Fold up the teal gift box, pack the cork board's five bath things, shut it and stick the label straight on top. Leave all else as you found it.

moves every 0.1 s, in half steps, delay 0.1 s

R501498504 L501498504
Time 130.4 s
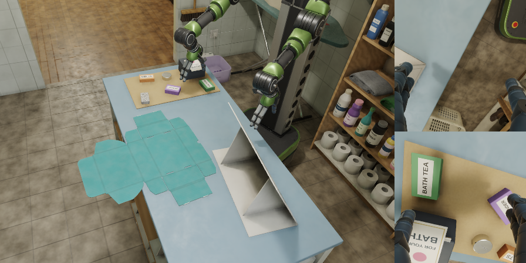C543 R507730604500600500429500430126t500425646i512574647m488574647e547643654 L587730522500600500571500570126t500575645i512426647m488426647e625642573

R501496504497500503500 L501494504494500507500
R501496504495500504500 L504486505482500515500
R503496503495500504500 L508478510473500524500
L512472515468502528500
L512472515467502530500
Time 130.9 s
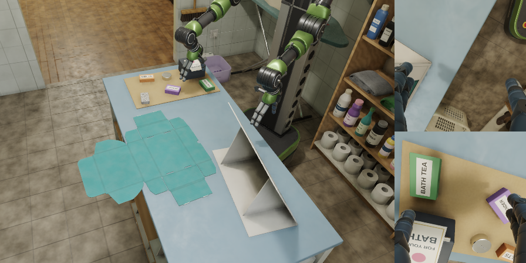C543 R507729604498600498429497430126t500425646i512574647m488574647e548645656 L587728522491599491571513569126t500575645i512426647m488426647e631649580

L510474513467502530500
L506480509473500525500
hold
hold
L501498502498500501500
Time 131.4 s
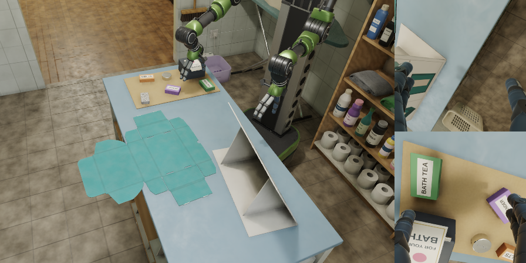C543 R507729605498600498429497430126t500425646i512574647m488574647e549645656 L588723524474593473567537564126t500575645i512426647m488426647e643659596

hold
hold
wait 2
L503496503
L504496505
hold
